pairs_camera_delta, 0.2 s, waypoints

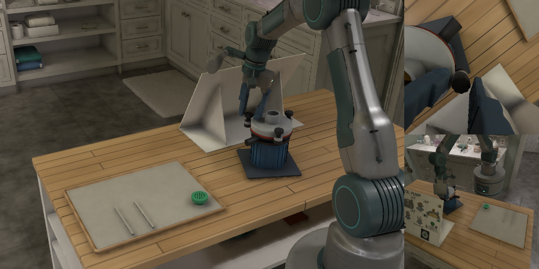R 130 -71 1463, -15 84 53, -90 -33 29, 34. Camera 805, 2 -88 -48

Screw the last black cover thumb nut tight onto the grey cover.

position x=-1 y=+4 z=-7 rotation rx=+0.6 ry=-27.2 rz=-14.9
